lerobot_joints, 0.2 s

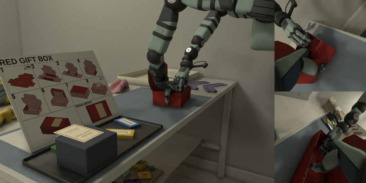R joints 102 19 32 98 -3 -10 -95, 446 -39 842, 1 2 -100, 8 100 2, 43, tips 12 12 104, 18 67 105, 3 67 105, -11 68 102. L joints 101 2 -2 87 -40 -10 -80, 459 90 801, 0 0 -100, -6 100 0, 4, tips 14 -36 101, 13 -53 105, 3 -52 104, -10 -52 101. Torso joints 784. Base. Camera -49 1101 1123, 54 -81 -23, -83 -56 1
{"right_j1.pos": 102.3, "right_j2.pos": 18.8, "right_j3.pos": 31.9, "right_j4.pos": 98.0, "right_j5.pos": -2.8, "right_j6.pos": -9.8, "right_j7.pos": -95.3, "right_grip.pos": 54, "right_thumb_x.pos": 12.5, "right_thumb_y.pos": 11.6, "right_thumb_z.pos": 104.1, "right_index_x.pos": 17.6, "right_index_y.pos": 67.2, "right_index_z.pos": 105.1, "right_middle_x.pos": 3.4, "right_middle_y.pos": 67.5, "right_middle_z.pos": 105.0, "right_ring_x.pos": -10.9, "right_ring_y.pos": 67.6, "right_ring_z.pos": 102.3, "left_j1.pos": 100.7, "left_j2.pos": 1.7, "left_j3.pos": -2.1, "left_j4.pos": 86.9, "left_j5.pos": -39.6, "left_j6.pos": -9.6, "left_j7.pos": -80.0, "left_grip.pos": 5, "left_thumb_x.pos": 13.9, "left_thumb_y.pos": -35.9, "left_thumb_z.pos": 100.9, "left_index_x.pos": 13.4, "left_index_y.pos": -52.7, "left_index_z.pos": 104.6, "left_middle_x.pos": 2.8, "left_middle_y.pos": -52.5, "left_middle_z.pos": 104.2, "left_ring_x.pos": -9.9, "left_ring_y.pos": -52.1, "left_ring_z.pos": 101.0, "t1.pos": 783.8, "forward.pos": 0.0, "left.pos": 0.0, "turn_left.pos": 0.0}

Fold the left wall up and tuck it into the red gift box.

{"right_j1.pos": 104.3, "right_j2.pos": 23.9, "right_j3.pos": 34.0, "right_j4.pos": 110.2, "right_j5.pos": -7.3, "right_j6.pos": 2.5, "right_j7.pos": -94.9, "right_grip.pos": 54, "right_thumb_x.pos": 12.1, "right_thumb_y.pos": 11.0, "right_thumb_z.pos": 104.1, "right_index_x.pos": 17.6, "right_index_y.pos": 67.6, "right_index_z.pos": 105.1, "right_middle_x.pos": 3.3, "right_middle_y.pos": 67.8, "right_middle_z.pos": 104.9, "right_ring_x.pos": -10.8, "right_ring_y.pos": 67.8, "right_ring_z.pos": 102.3, "left_j1.pos": 100.4, "left_j2.pos": 1.7, "left_j3.pos": -2.1, "left_j4.pos": 86.6, "left_j5.pos": -39.5, "left_j6.pos": -9.7, "left_j7.pos": -79.9, "left_grip.pos": 0, "left_thumb_x.pos": 17.0, "left_thumb_y.pos": -60.1, "left_thumb_z.pos": 86.5, "left_index_x.pos": 16.5, "left_index_y.pos": -30.7, "left_index_z.pos": 94.6, "left_middle_x.pos": 3.8, "left_middle_y.pos": -44.0, "left_middle_z.pos": 100.4, "left_ring_x.pos": -9.8, "left_ring_y.pos": -50.6, "left_ring_z.pos": 100.5, "t1.pos": 783.8, "forward.pos": -0.1, "left.pos": 0.0, "turn_left.pos": 0.0}
